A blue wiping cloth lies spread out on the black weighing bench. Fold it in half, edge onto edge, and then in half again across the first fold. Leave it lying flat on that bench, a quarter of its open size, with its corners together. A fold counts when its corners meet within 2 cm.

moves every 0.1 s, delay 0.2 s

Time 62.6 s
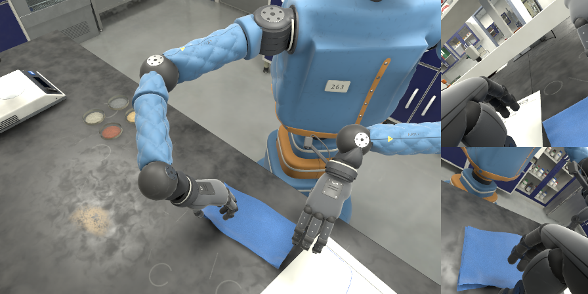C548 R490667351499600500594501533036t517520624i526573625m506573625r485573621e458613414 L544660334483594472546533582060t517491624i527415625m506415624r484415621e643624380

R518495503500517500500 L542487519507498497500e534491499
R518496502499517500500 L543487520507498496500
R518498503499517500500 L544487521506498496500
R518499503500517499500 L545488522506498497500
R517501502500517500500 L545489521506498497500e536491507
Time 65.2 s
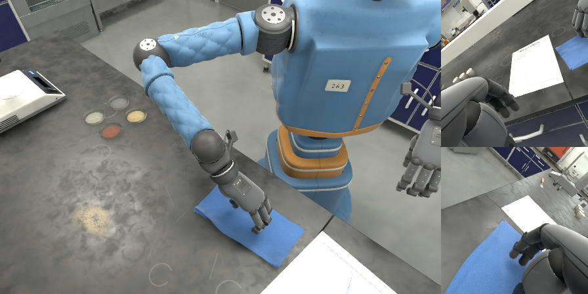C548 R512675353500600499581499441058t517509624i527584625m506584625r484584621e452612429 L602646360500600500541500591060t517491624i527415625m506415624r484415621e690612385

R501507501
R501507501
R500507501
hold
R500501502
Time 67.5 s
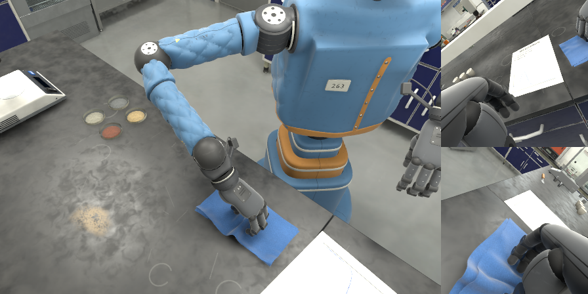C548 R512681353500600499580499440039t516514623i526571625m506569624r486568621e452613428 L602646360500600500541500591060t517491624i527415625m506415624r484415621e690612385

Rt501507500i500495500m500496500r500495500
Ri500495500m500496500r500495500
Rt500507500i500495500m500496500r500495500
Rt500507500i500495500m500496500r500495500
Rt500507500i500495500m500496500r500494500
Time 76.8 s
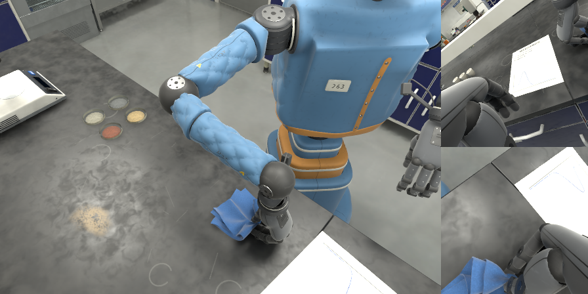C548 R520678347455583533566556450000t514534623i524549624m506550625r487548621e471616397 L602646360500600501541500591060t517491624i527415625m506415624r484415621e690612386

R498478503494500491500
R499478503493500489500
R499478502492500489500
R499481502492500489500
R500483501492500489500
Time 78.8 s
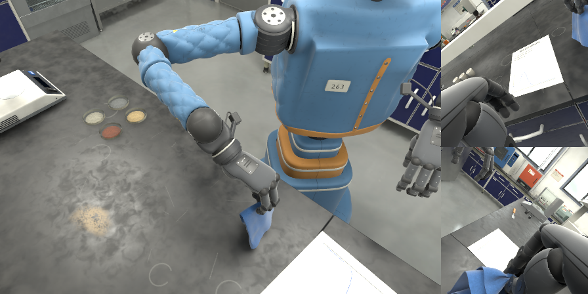C548 R520651347522596483577472442000t514535623i524549624m506551626r487548621e451610433 L602646360500600500541500591060t517491624i527415625m506415624r484415621e690612385

hold
hold
hold
hold
hold
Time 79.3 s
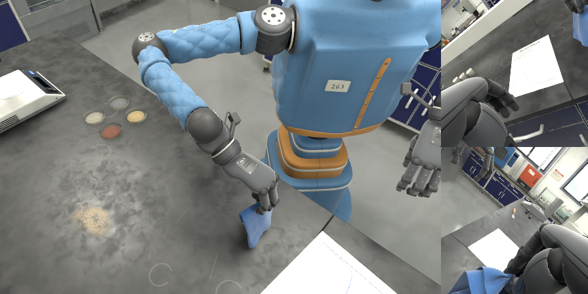C548 R520652347522596483577473442000t514535623i524549624m506551626r487548621e451610433 L602646360500600500541500591060t517491624i527415625m506415624r484415621e690612385

hold
hold
hold
hold
R501498502
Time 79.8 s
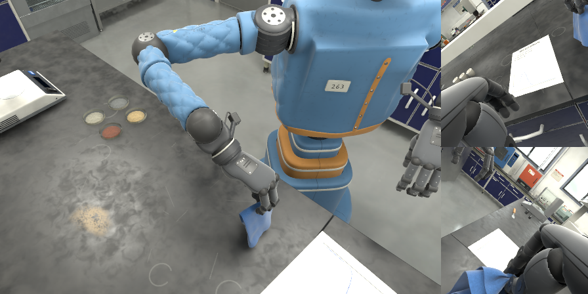C548 R520652347522596483577473442000t514535623i524549624m506551626r487548621e451610433 L602646360500600500541500591060t517491624i527415625m506415624r484415621e690612385

R497501506499500499500
R491504510
R485508516499500498500
R481512520498500497500
R479515521497500497500
R478516521497500496500
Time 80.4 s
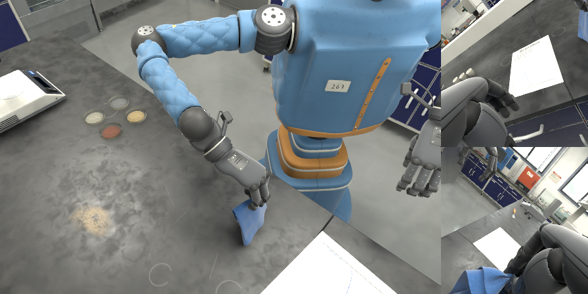C548 R514656353525595481576469443000t514535623i524549624m506551626r487548621e449608442 L602646360500600500541500591060t517491624i527415625m506415624r484415621e690612385

R478518521497499495500
R479518521496499495500
R479518521496500495500
R480518520496500496500
R482516517497500496500e500507512
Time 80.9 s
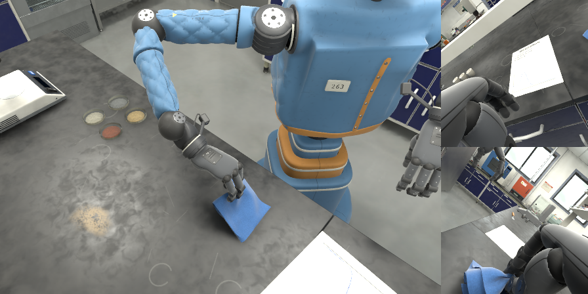C548 R503665363532591476573460445000t514535623i524549624m506551626r487548621e448604453 L602646360500600500541500591060t517491624i527415625m506415624r484415621e690612385

R486513514497500496500e500515513
R487511513497500497500e501518514
R485513516497499497500e502521516 Le499502499
R482516518497499496500e504523518 Le499501501
R485513516497500496500e504519513
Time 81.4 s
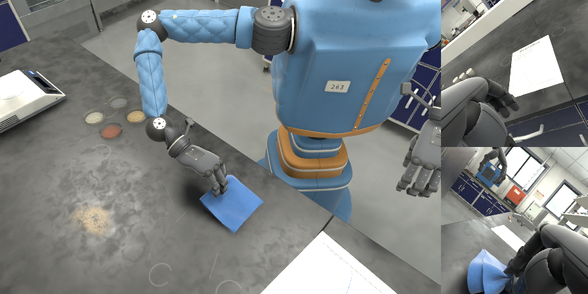C548 R494673372539587470570451448000t514535623i524549624m506551626r487548621e449608462 L602647360500600501541500591060t517491624i527415625m506415624r484415621e690612385

R489509513499500497500e503512509
R494504508500500499500
R499500503
hold
hold
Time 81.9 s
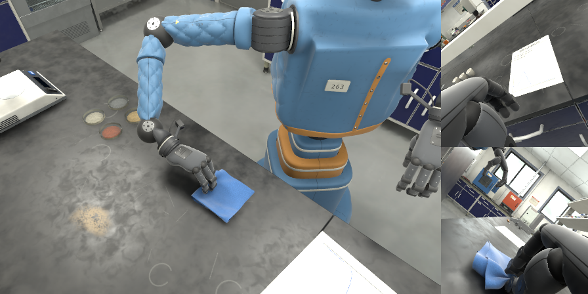C548 R488679378543584467567446450000t514535623i524549624m506551626r487548621e451617470 L602646360500600501541500591060t517491624i527415625m506415624r484415621e690613385

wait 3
R500498501
hold
hold
R502493500501500501500
R503487499503500503500
R504483498505499506500
R503480498507499508500
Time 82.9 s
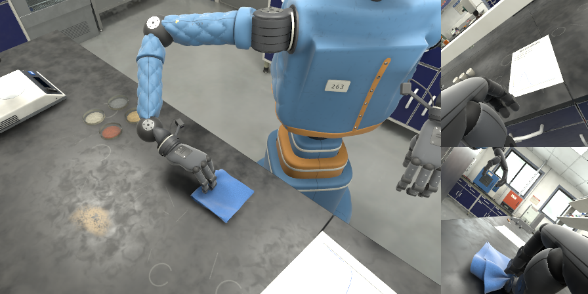C548 R488677378542585469568447449000t514535623i524549624m506551626r487548621e451616470 L602646360500600500541500591060t517491624i527415625m506415624r484415621e690613385

R504478498509499509500
R504478497510498510500
R503480497510498511500
R501482498510499511500
R501484498510499511500
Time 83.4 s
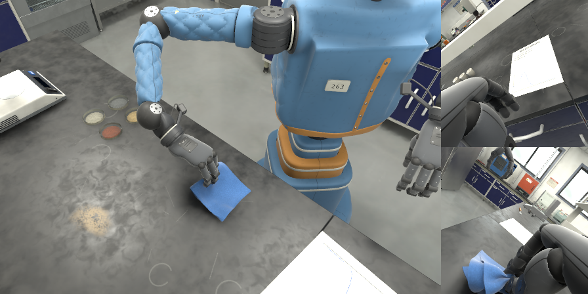C548 R489667376528595484576468444000t514535623i524549624m506551626r487548621e450609468 L602646360500600500541500591060t517491624i527415625m506415624r484415621e690613385

R501485498510499511500
R502486498510499511500
R501488499510499511500
R501489499510498511500
R500489499511498511500
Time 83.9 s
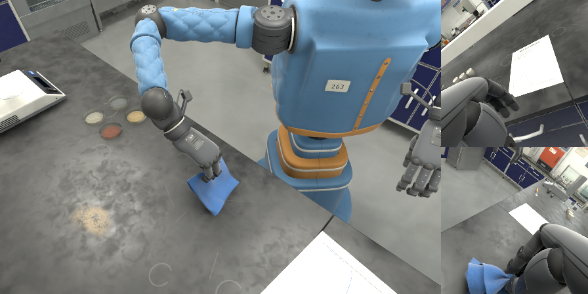C548 R488660375508600503581496442000t514535623i524549624m506551626r487548621e449605461 L602646360500600500541500591060t517491624i527415625m506415624r484415621e690613385

R500490499511499511500
R500491498510499511500
R500491499510499511500
R500491499510499511500
R501492499510499511500
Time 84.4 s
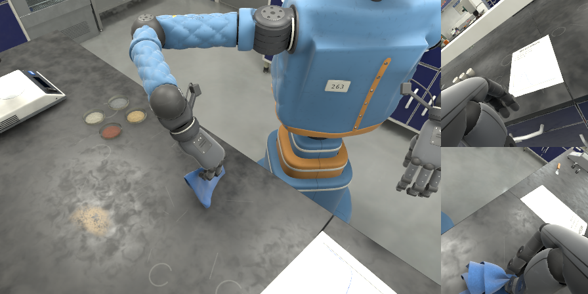C548 R487656375487596524581524446000t514535623i524549624m506551626r487548621e448606448 L602646360500600500541500591060t517491624i527415625m506415624r484415621e690613385

R501494500510498511500
R500495500509498510500
R500495500508499509500
R501496501506499507500
R501497501504499505500
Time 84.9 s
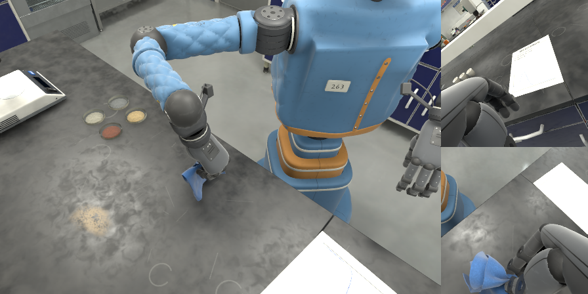C548 R486652375469586540575548455000t514535623i524549624m506551626r487548621e450607434 L602646360500600500541500591060t517491624i527415625m506415624r484415621e690613385

hold
hold
hold
hold
hold
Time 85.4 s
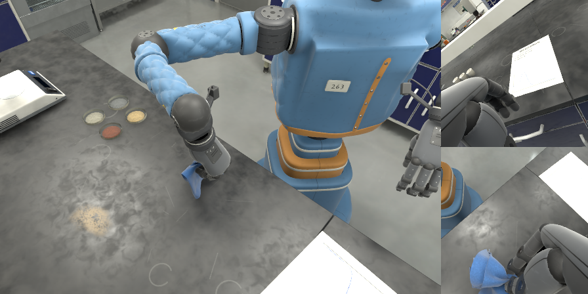C548 R486652375464582545572555458000t514535623i524549624m506551626r487548621e451607430 L602646360500600500541500591060t517491624i527415625m506415624r484415621e690613385

hold
hold
hold
hold
hold
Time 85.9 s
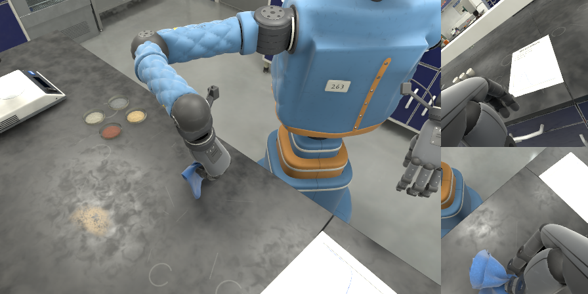C548 R486652375464582544572555458000t514535623i524549624m506551626r487548621e451607430 L602646360500600500541500591060t517491624i527415625m506415624r484415621e690613385

R505501498
R511504494
R517508490499500501500
R521511487498500502500
R524514486498500502500e509502478
R525516485498500502500
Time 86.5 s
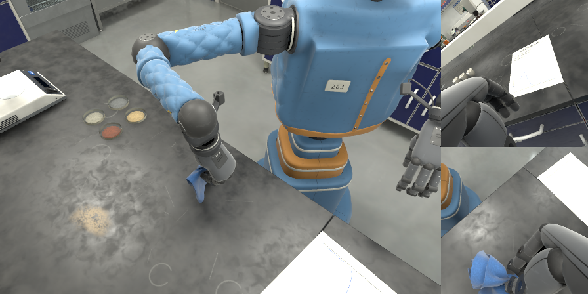C548 R490654372463582544572555458000t514535623i524549624m506551626r487548621e453608426 L602646360500600500541500591060t517491624i527415625m506415624r484415621e690613385

R524517485497500502500
R524518485497500502500
R524518485496500503500
R524519485496500503500
R523519486496500503500
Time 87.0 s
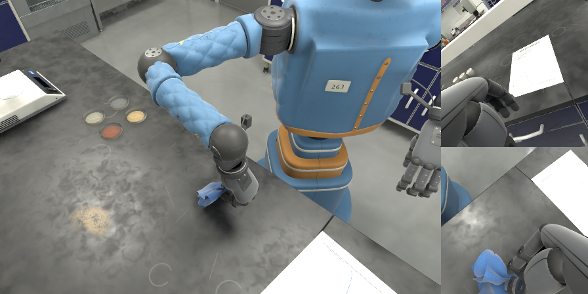C548 R502664363460582541570556456000t514535623i524549624m506551626r487548621e458610413 L602646360500600500541500591060t517491624i527415625m506415624r484415621e690613385

R523519486497500503500
R522517486497500502500
R521515487497500502500
R516510490497500502500
R512506494
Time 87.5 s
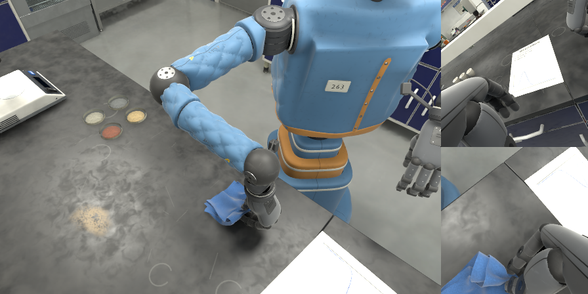C548 R514675354455582536567557452000t514535623i524549624m506551626r487548621e466615402 L602646360500600500541500591060t517491624i527415625m506415624r484415621e690613385

R506503498
R502500500499500500500
hold
hold
hold
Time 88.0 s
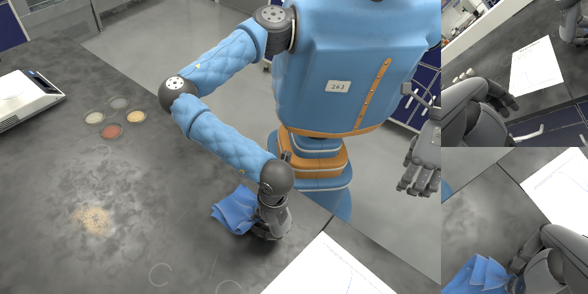C548 R520679350454582534565557451000t514535623i524549624m506551626r487548621e471617397 L602646360500600500541500591060t517491624i527415625m506415624r484415621e690613385

R500498502t507534484i498481490m500488493r500501500
R499497502t505518494i500497498m500499497r499508500
R498496502t504498499i501512500m500511498r499515500
R498496503t503491500i502517500m500514499r498517500
R498497503t503487501i502517499m500514499r499511500
R498497502t501490501i501511500m500508500r499506500
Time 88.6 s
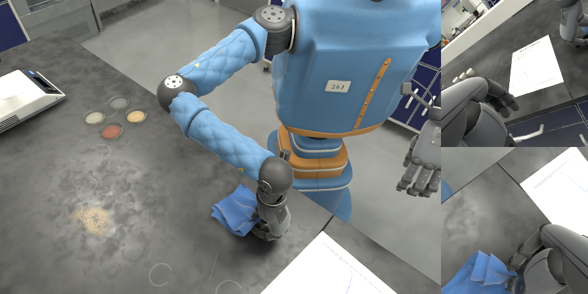C548 R519678350454582534566557451003t516537622i524555625m506557624r486558621e470617398 L602646360500600500541500591060t517491624i527415625m506415624r484415621e690613385

R498496503t500496500i500503500m500503500
R498496503
R499497503t500501500
R499497502i500499500m500499500
hold
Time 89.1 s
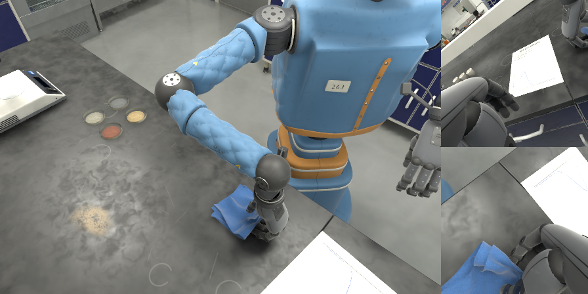C548 R518677351454582534565557450025t517526623i525568624m506568624r486567621e469616399 L602646360500600500541500591060t517491624i527415625m506415624r484415621e690613385

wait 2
R501499501t500504500i500496500m500496500r501494500
R502499501
R502500500i500496500m500496500r501494500
R502500500t500503500i500496500m500496500r501494500
R503500500t500503500i500496500m500496500
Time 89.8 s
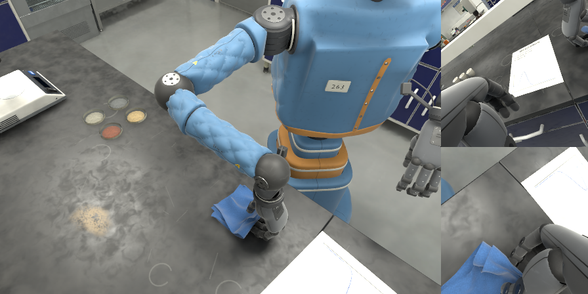C548 R518677351454582534565557451017t517530623i525564624m506564624r486562621e469616399 L602646360500600500541500591060t517491624i527415625m506415624r484415621e690613385

R503501499i500496500m500496500
R503501499t499503500i500496500m500496500
R502500500t499503500i500497500
R501499500t500503500
R501499500t501505499i500497499m500499500r500497500
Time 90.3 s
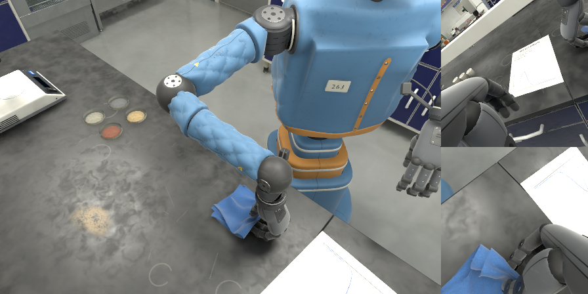C548 R519678350454582534565557451009t517533623i525559625m506559624r487557621e470617398 L602646360500600500541500591060t517491624i527415625m506415624r484415621e690613385

Rt502518493i499489496m500495498r500495500
Rt504528487i499483493m500491496
Rt503524489i499485494
Rt503521491i499486494m500493497
Rt503519492i499487494r500499500
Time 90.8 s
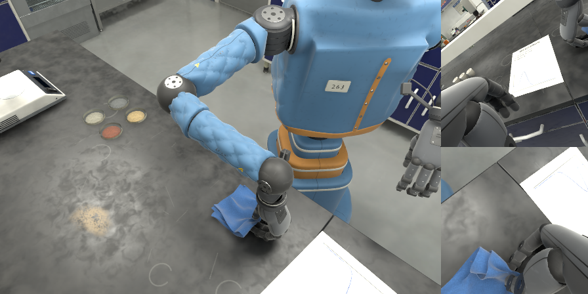C548 R519678350454582534565557451000t517540622i524556624m506556624r487553621e470617398 L602646360500600500541500591060t517491624i527415625m506415624r484415621e690613385

Rt503515495i499489496m500494498
R500493502t502512496i499490497m500495498r500498500e500496500
R498487503500500499500t502509497i499492497e498492501
R495480505499500498500t501507498i499493498m500496499
R492474507499500497500t501504499i500494498m500497499
R488469510499500496500t501502500i500496499
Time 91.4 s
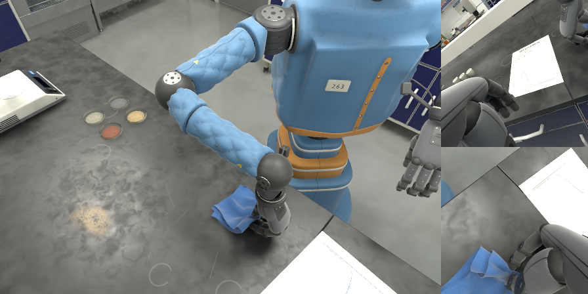C548 R518674351455583533566556450000t516540622i524556625m506555624r487550621e468614400 L602646360500600501541500591060t517491624i527415625m506415624r484415621e690613385

R483467513499500495500t501502500m500498499
R479469517498500494500t501501500i500497499r500499500
R476472519498501493500t501501500
R473476520498501493500m500499500
R471479521498500493500t500501500i500498500
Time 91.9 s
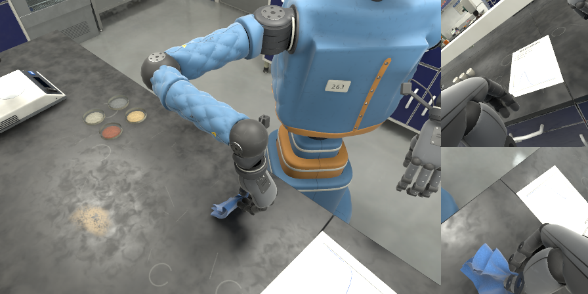C548 R509659358463588530571548448000t517538623i524555625m506555624r487550621e460610410 L602646360500600500541500591060t517491624i527415625m506415624r484415621e690613385

R470484522499500493500t500501500
R470488523499500494500
R473492521499500496500m500498500r500499500
R478495518499500497500
R483498513500500498500i500498499
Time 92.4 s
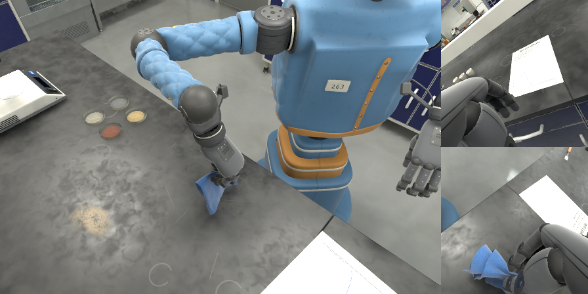C548 R494651369475593527576536447001t517537624i524555625m506555625r487549621e451607432 L602646360500600501541500591060t517491624i527415625m506415624r484415621e690613385

R488499509500500499500
R495499505
hold
hold
hold
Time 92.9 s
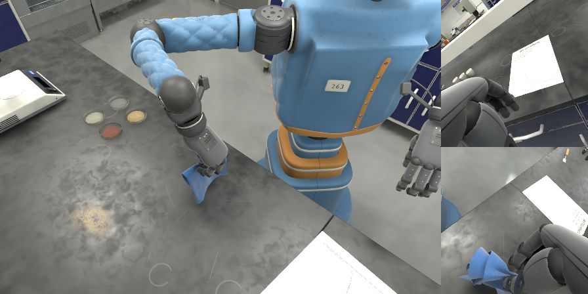C548 R487651374477594526577534446001t517537624i524555625m506554625r487548621e449606442 L602646360500600500541500591060t517491624i527415625m506415624r484415621e690613385

hold
hold
hold
hold
hold
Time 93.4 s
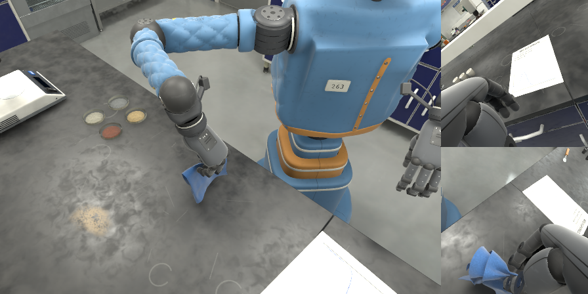C548 R487651374477594527577534446001t517537624i524555625m506554625r487548621e449606442 L602646360500600500541500591060t517491624i527415625m506415624r484415621e690613385

hold
hold
hold
hold
hold
